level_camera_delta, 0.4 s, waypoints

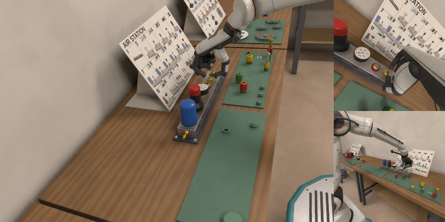R 99 552 963, 0 100 0, -93 0 37, 15, tips 24 41 155, 25 92 157, 9 62 105, -14 57 94, -31 56 84. Base. Camera 598, -8 58 81, 99 13 0

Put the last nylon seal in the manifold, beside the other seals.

R500490500500500500499t500499500i500500500m500500500r500500500l501500499 B500500500
